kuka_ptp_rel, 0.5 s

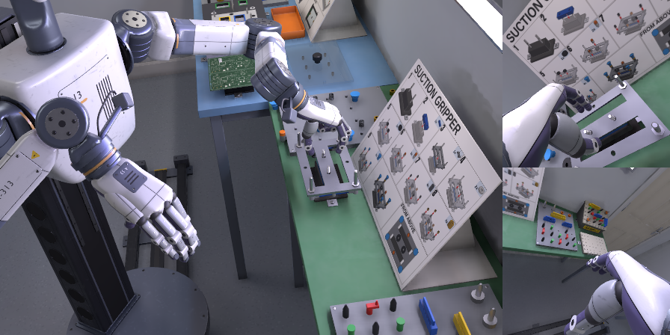R joints 89 63 -55 123 77 -99 54, 478 -262 1128, 0 0 -100, 100 0 0, 96, tips 15 -12 123, 21 106 124, 4 106 125, -13 107 122, -28 104 102. L joints 63 49 -63 117 38 -104 85, 545 250 928, 0 2 -100, -84 -54 -1, 50, tips 15 -14 125, 24 -76 125, 6 -83 127, -10 -40 66, -22 -39 59. Torso joints 655. Base. Camera 934 -709 1754, -40 65 -64, 89 45 -10

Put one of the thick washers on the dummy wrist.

R: PTP_REL {A1 -0.20, A2 0.12, A3 -0.06, A4 -0.05, A5 -0.11, A6 0.24, A7 -0.12}
L: PTP_REL {A1 -5.47, A2 21.92, A3 4.65, A4 12.58, A5 8.03, A6 14.17, A7 -7.64}
L: GRIP(35.9)
L: SET_thumb({thumb_x 0.0, thumb_y -5.6, thumb_z -0.3})
L: SET_index({index_x 0.0, index_y 3.5, index_z 0.0})
L: SET_middle({middle_x 0.0, middle_y 5.2, middle_z -1.7})
L: SET_ring({ring_x -1.0, ring_y 0.1, ring_z 0.8})
L: SET_little({little_x -0.2, little_y -1.1, little_z -0.1})
SET_torso({t1 0.8})
